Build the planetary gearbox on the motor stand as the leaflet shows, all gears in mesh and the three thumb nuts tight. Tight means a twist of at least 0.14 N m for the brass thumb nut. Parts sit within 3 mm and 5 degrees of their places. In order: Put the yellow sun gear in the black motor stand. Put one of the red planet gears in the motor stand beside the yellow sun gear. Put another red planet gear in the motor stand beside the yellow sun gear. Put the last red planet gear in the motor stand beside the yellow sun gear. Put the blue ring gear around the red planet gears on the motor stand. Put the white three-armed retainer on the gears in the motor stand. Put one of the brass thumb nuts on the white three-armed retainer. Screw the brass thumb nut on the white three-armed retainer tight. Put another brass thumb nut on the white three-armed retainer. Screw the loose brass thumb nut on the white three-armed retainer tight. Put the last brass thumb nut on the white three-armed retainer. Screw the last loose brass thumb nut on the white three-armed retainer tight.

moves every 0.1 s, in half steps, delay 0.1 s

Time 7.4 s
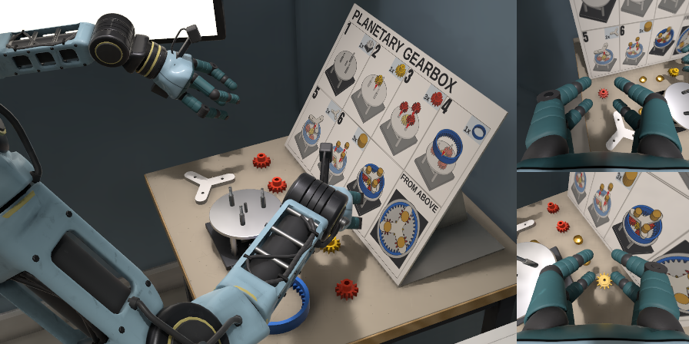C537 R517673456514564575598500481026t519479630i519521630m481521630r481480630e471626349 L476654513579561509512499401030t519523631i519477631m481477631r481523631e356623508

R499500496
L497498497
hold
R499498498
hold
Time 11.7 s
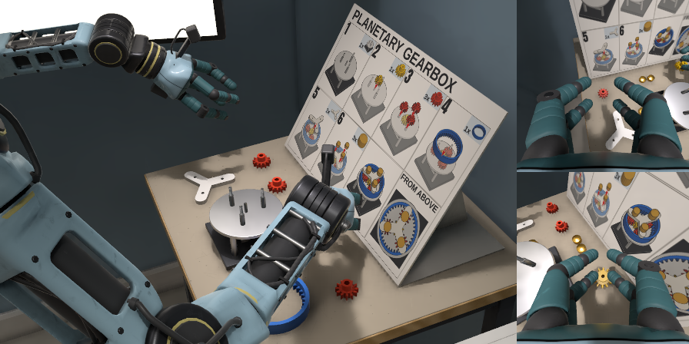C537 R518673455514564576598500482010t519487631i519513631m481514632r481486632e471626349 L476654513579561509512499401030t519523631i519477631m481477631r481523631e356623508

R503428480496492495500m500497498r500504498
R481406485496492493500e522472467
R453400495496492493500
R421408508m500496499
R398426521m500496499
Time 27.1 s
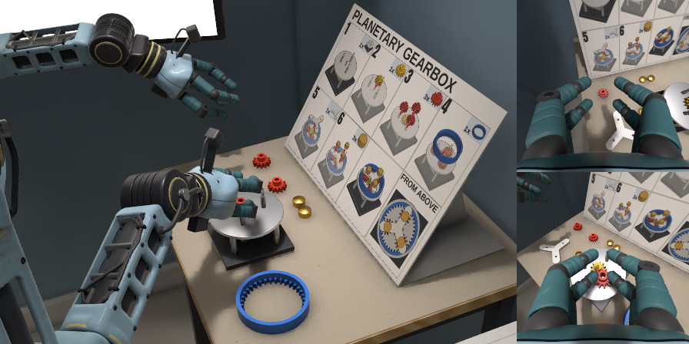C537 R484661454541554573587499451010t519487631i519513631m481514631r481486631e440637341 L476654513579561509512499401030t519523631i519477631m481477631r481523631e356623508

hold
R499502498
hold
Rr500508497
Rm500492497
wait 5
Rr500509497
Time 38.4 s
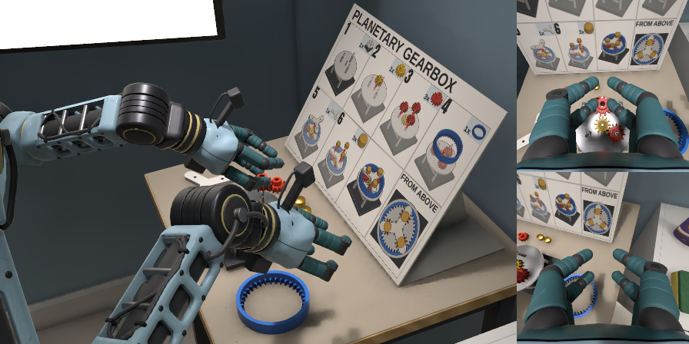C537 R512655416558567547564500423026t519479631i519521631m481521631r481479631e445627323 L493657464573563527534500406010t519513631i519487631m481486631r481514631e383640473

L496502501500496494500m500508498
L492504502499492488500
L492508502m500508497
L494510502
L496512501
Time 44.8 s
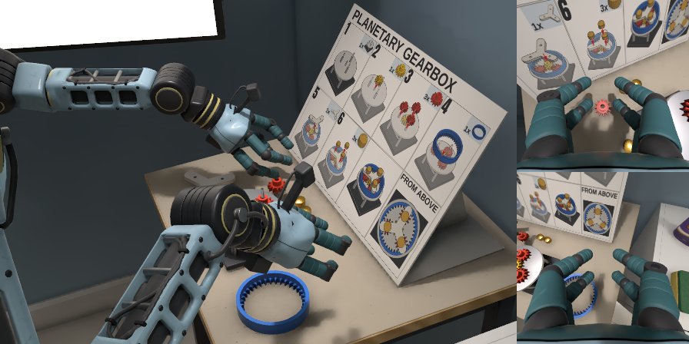C537 R512655416558567547564500423026t519479631i519521631m481521631r481479631e445627323 L498675494577564495494499400030t519523631i519477631m481477631r481523632e380631501

L499534498
L499530498
L499522498
L500514500
L500510500
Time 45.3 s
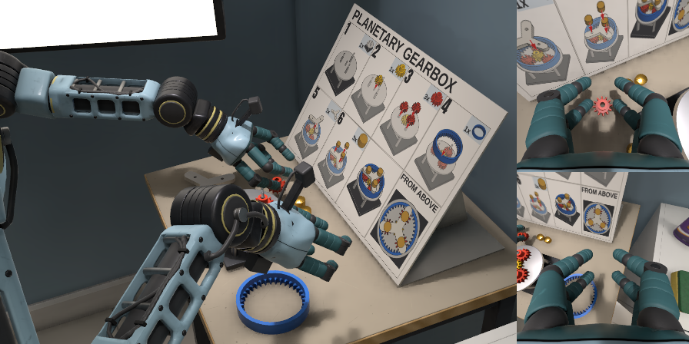C537 R512655416558567547564500423026t519479631i519521631m481521631r481479631e445627323 L499681494577564494494499400030t519523631i519477631m481477631r481523632e381632499

hold
hold
hold
hold
Lt500495500i500506500m500505500r500494500
hold
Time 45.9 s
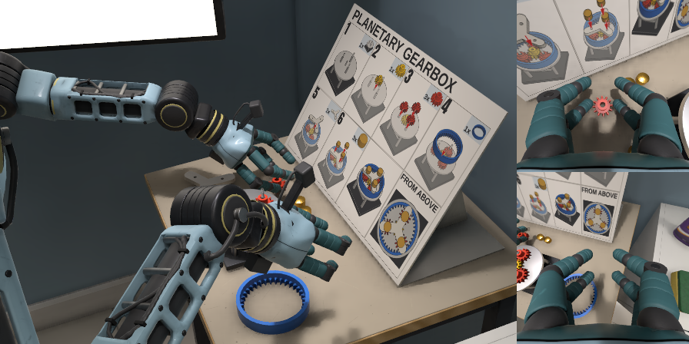C537 R512655416558567547564500423026t519479631i519521631m481521631r481479631e445627323 L499682494577564495494499400030t519523631i519477631m481477631r481523632e382632499

Lt500495500m500506500r500494500
Lt500494500i500506500m500506500r500494500
Lt500497500i500503500m500503500r500497500
Lt500494498i500510497m500509497r500490497
Lt500488495i500519492m500519492r500480492
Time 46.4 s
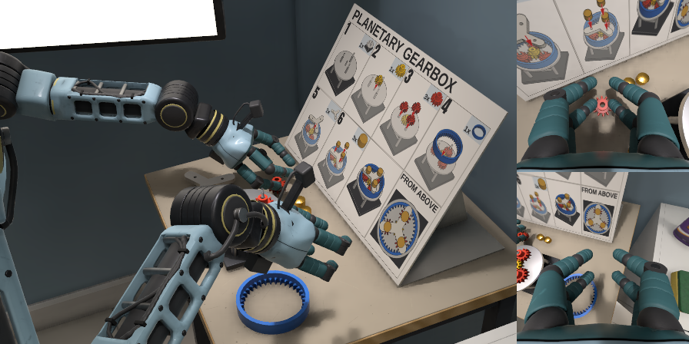C537 R512655416558567547564500423026t519479631i519521631m481521631r481479631e445627323 L499682494577564495494499400015t519515631i519485631m481485631r481515632e382632499

Lt500486494i500521490m500521490r500478490
L498496501t500492497i500513494m500518492r500482492
L498492501t500506503i500491504m500500501r500501500
L498482501
L498470499r500502501
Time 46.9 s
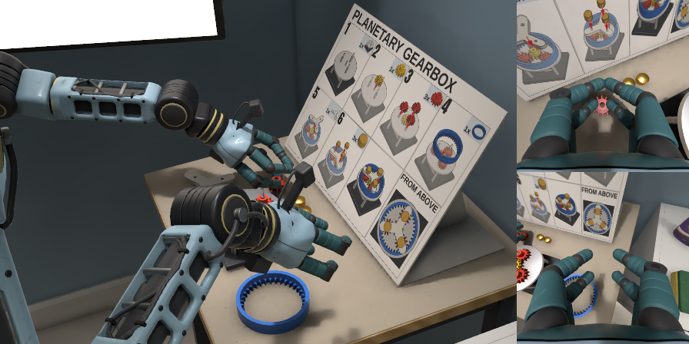C537 R512655416558567547564500423026t519479631i519521631m481521631r481479631e445627323 L499682494577564495494499400000t519510629i519494628m481486631r481513631e382632499

L498460499t500502501m500502500
L498454499
L500460500m500502499r500499499
L499472498m500502499r500498499
hold
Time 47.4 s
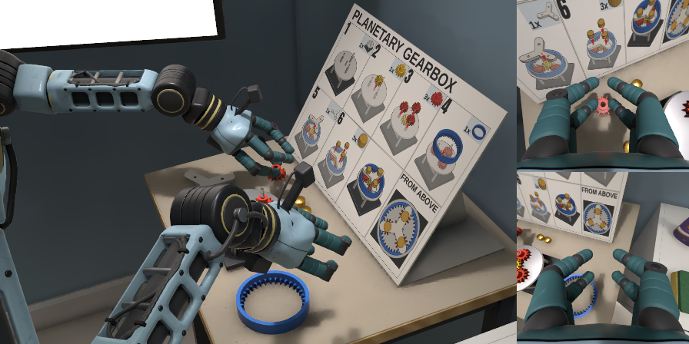C537 R512655416558567547564500423026t519479631i519521631m481521631r481479631e445627323 L499675494577564495494499400010t519513631i519487631m481486632r481515632e381632500

Lm500502499r500497499
L498498501
hold
L498498501r500497499
L494488502502504499500r500496499
L488474503502508499500
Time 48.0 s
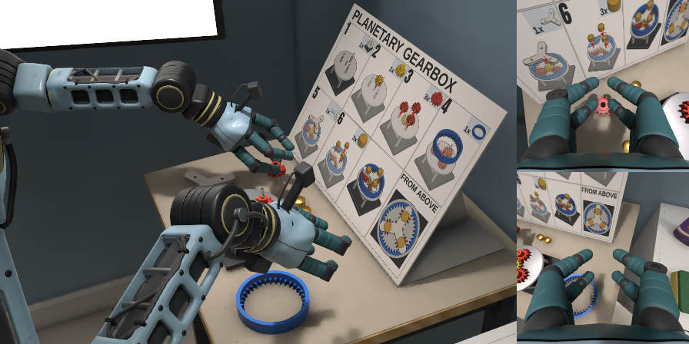C537 R512655416558567547564500423026t519479631i519521631m481521631r481479631e445627323 L499673494577564495494499400010t519513631i519487631m481486631r481515631e381632500

L477446498500516500500
L466422489499522498500m500503499r500496499e474464553
L456402463499528498500
L450398433499532498500
L442414400499534498500
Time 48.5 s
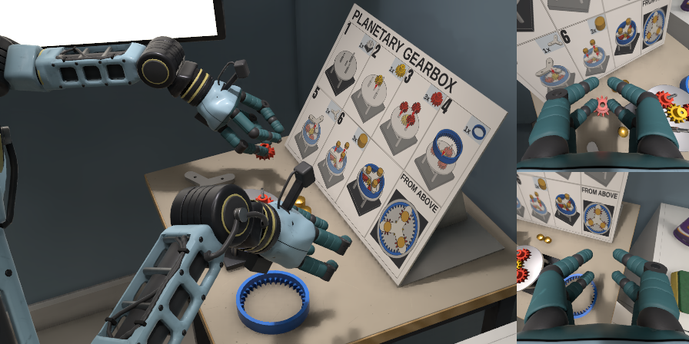C537 R512655416558567547564500423026t519479631i519521631m481521631r481479631e445627323 L494661492576563486481500402010t519513631i519487631m481486631r481514631e377627507

L439440382500534500500m500504499
L441478380501532502500
L448510392499526502500r500496499
L460528418498520501500
L473528443
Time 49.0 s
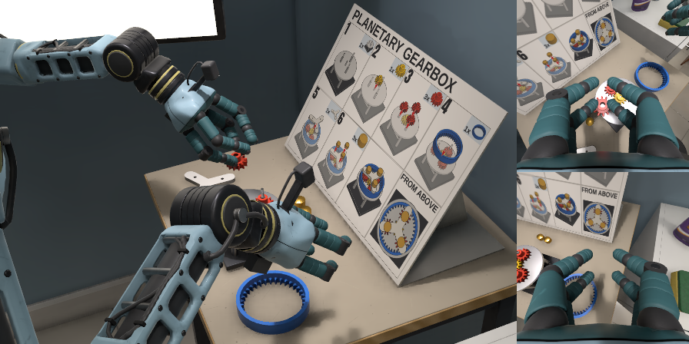C537 R512655416558567547564500423026t519479631i519521631m481521631r481479631e445627323 L483653470571564471462500408010t519513631i519487631m481486631r481514631e372625509

L483520470m500504498
L492510486
L496504495500502500500m500505498
L498500499
hold
Lr500495498
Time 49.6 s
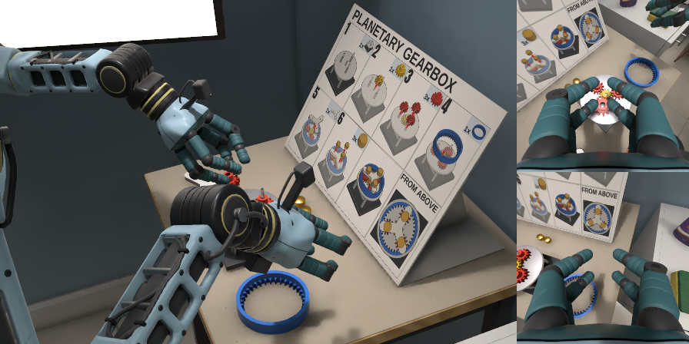C537 R512655416558567547564500423026t519479631i519521631m481521631r481479631e445627323 L480657465570563468458500409010t519513631i519487631m481486631r481514631e370627507

hold
hold
L500502500501496504500
L502504499502492506500
L502506499
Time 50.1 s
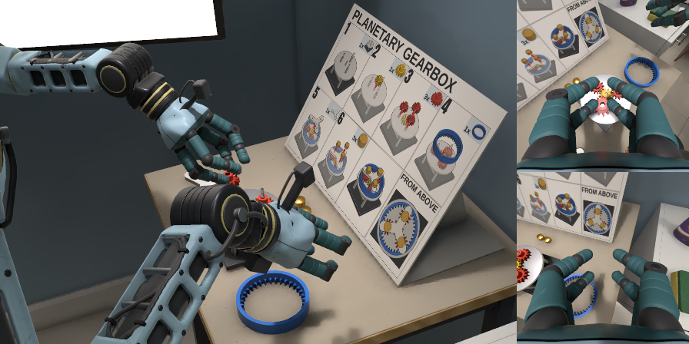C537 R512655416558567547564500423026t519479631i519521631m481521631r481479631e445627323 L480657465570564468459500409010t519513631i519487631m481486631r481514631e370627507

L501510498m500506499
L499512498
L498516499
L498516501
L498516501
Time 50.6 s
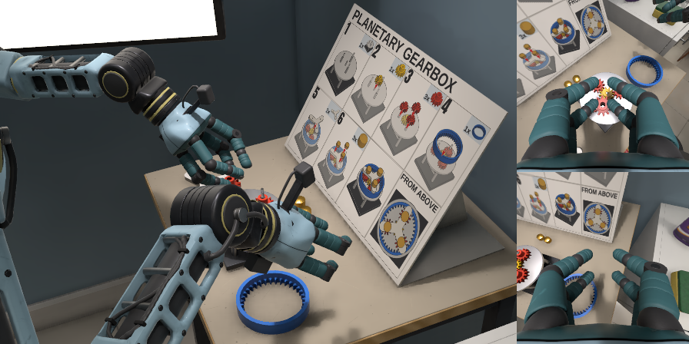C537 R512655416558567547564500423026t519479631i519521631m481521631r481479631e445627323 L481659465570565470461500408010t519513631i519487631m481486632r481514631e371628505

L498512501
L498508499m500506498
hold
Lm500506497
hold
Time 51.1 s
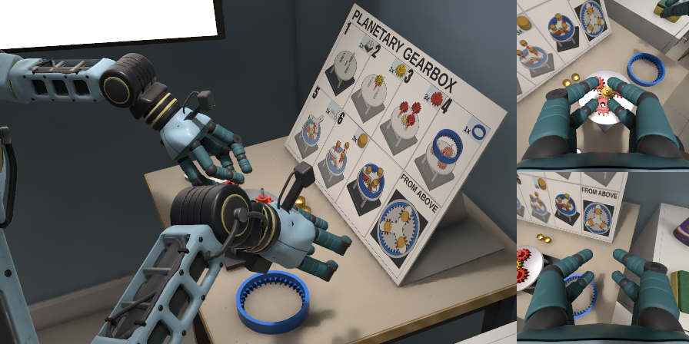C537 R512655416558567547564500423026t519479631i519521631m481521631r481479631e445627323 L481661465570565470461500408010t519513631i519487631m481486632r481514631e370628505

Lr500494498
hold
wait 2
L500502500501498502500
L500504500502496501500
L500506500
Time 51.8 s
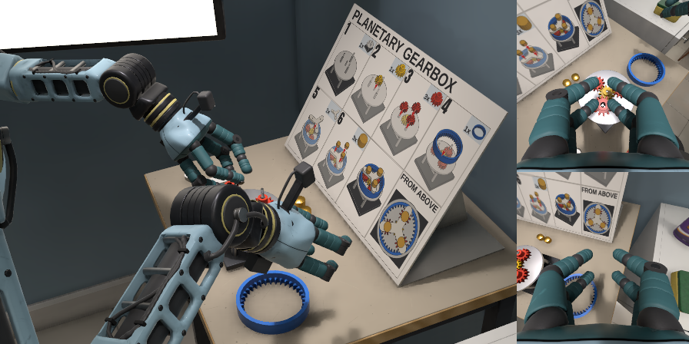C537 R512655416558567547564500423026t519479631i519521631m481521631r481479631e445627323 L481662465569566471461500408010t519513631i519487631m481487631r481514631e370628505

L498506501m500505498r500493497
L498506501
L498506501
L498510499
L498512499
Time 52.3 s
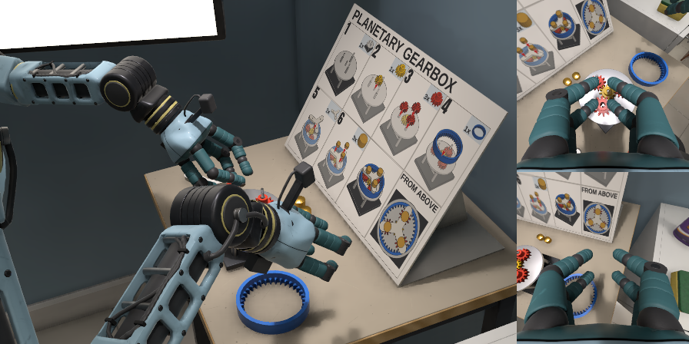C537 R512655416558567547564500423026t519479631i519521631m481521631r481479631e445627323 L481663465570566472463500407010t519513631i519487631m481486631r481513631e370629504

L498512499m500506498
L498510501
L498510501r500494498
L498510501
L498512501
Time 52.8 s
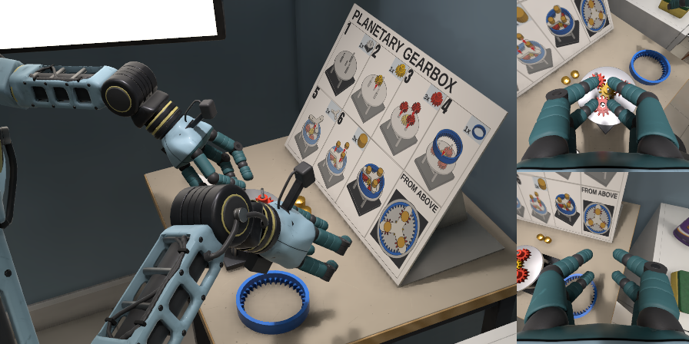C537 R512655416558567547564500423026t519479631i519521631m481521631r481479631e445627323 L481665465570566472463500407010t519513631i519487631m481486631r481513631e370629503

L498512501
L498510501
L498508501
hold
Lr500493498
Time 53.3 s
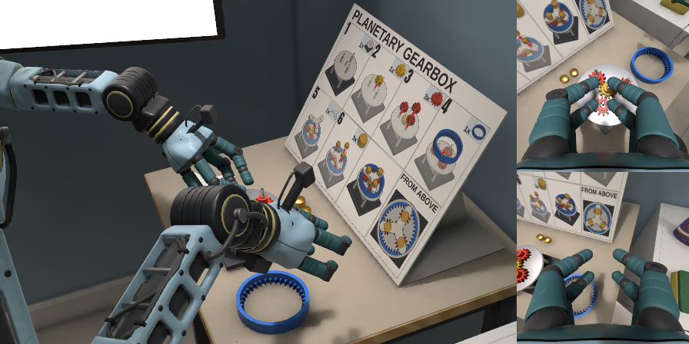C537 R512655416558567547564500423026t519479631i519521631m481521631r481479631e445627323 L481667465570566472463500407010t519513631i519487631m481486631r481514631e370630503

hold
hold
R485512506500496500500t500488500i500512500m500512500r500488500 Lt500508500i500491500m500497499r500502499
R471528515500492500500t500476500i500524500m500524500r500476500 L498498501m500496499r500504499e504498507
R449554527500486500500t500466500i500534500m500534500r500466500 L498488501m500494499r500505499e505496509
R431572536502480499500t500465500i500536500m500536500r500464500 L496472501m500494500r500506500
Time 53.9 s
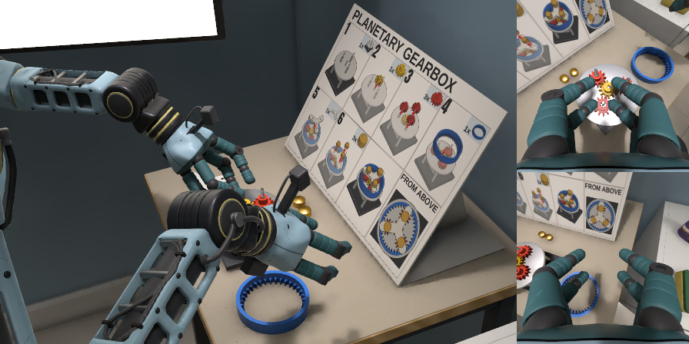C537 R510657417556567549565500424055t519463632i519535632m481535632r481465631e444627323 L481668465570566472463500407023t519520631i519481631m481484630r481516630e370630503

R424580540502478499500m500525499e470508504 L493450506507498504500m500495501
R425576536502478499500m500515499r500485499 L490436515517498508500
R441558527501484498500t500497499 L481446535533496520500r500502501
R458540520502488499500i500502499 L471468558547494532500
R476522511 L462494579553496547500
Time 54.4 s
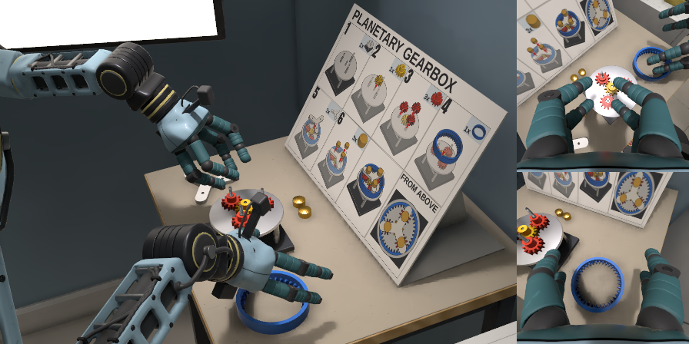C537 R497672424550566556575500433112t519434631i519566632m481566631r481434631e438629324 L479659468566573480464508407027t519521631i519478631m481479631r481521631e372628506

R489510505500496500500 L457514596552500558500
L450530610540508568500
L447538619525514572500
L446538617509520568500
L452534607496522557500
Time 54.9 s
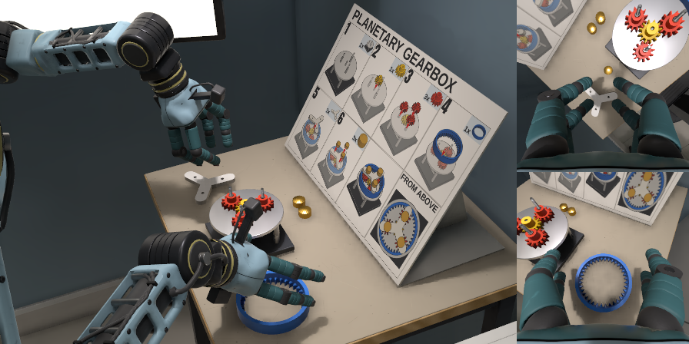C537 R495674425549566557576500435112t519434631i519566631m481566631r481434631e437630325 L469663489531595503454518413027t519521631i519478631m481479631r481522631e381624511

L462526584489518543500
L471518558489514528500
L484508532
hold
hold
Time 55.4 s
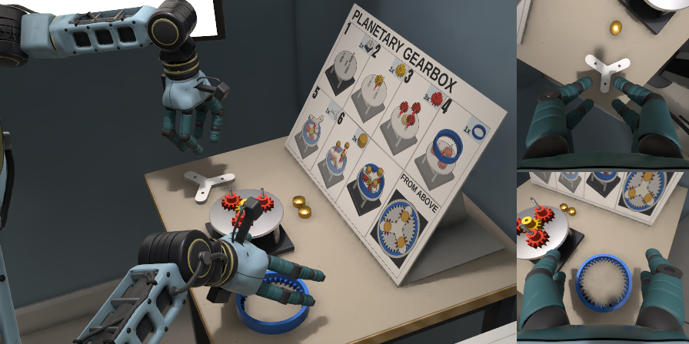C537 R495674425549566557576500435112t519434631i519566631m481566631r481434631e437630325 L463668503507600496443501418027t519521631i519478631m481478631r481522631e384619516

hold
hold
R499516498
R499532498
R499544498
R498546499
